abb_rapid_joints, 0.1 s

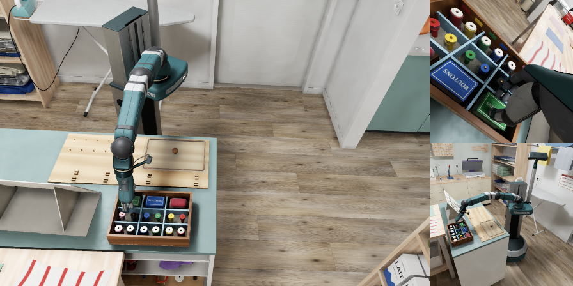R joints 65 65 35 55 0, 390 -667 63, -10 20 -97, 42 -88 -23, 25, tips 16 28 124, 21 67 125, 4 69 125. Torso joints 588. Base. Camera 926 -1154 1133, -27 62 -73, 89 46 6
MoveAbsJ [64.9,65.2,35.3,55.5,-0.2], vmax, fine, tool0;
g_MoveTo 24.7;
Set_thumb [15.6,28.4,123.8];
Set_index [21.2,66.8,124.9];
Set_middle [3.9,69.5,124.9];
Set_torso [587.6];
Set_base [0.0,0.0,0.0];

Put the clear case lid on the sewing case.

MoveAbsJ [64.9,64.6,36.4,55.0,-0.2], vmax, fine, tool0;
g_MoveTo 28.0;
Set_thumb [15.5,24.8,124.4];
Set_index [21.2,67.7,125.4];
Set_middle [3.9,67.9,125.4];
Set_base [0.2,0.0,0.0];
